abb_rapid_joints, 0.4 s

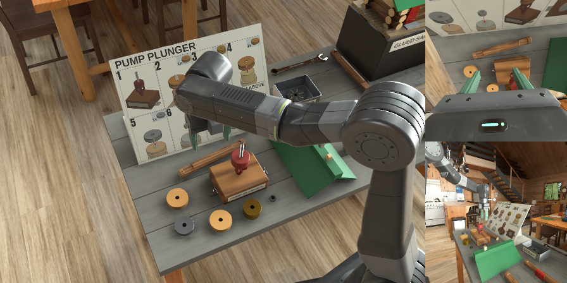R joints -25 29 73 0 78 37, 548 153 149, 0 -1 -100, -22 -98 1, 73. Torso joints 355. Base. Camera 42 487 952, 50 -33 -80, -55 -83 1
MoveAbsJ [-24.8,29.0,72.8,-0.2,78.5,37.5], vmax, fine, tool0;
g_MoveTo 73.1;
Set_torso [355.0];
Set_base [0.0,0.0,0.0];

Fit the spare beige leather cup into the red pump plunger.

MoveAbsJ [-34.6,32.7,73.1,0.1,74.3,47.1], vmax, fine, tool0;
Set_base [-0.1,0.0,0.0];
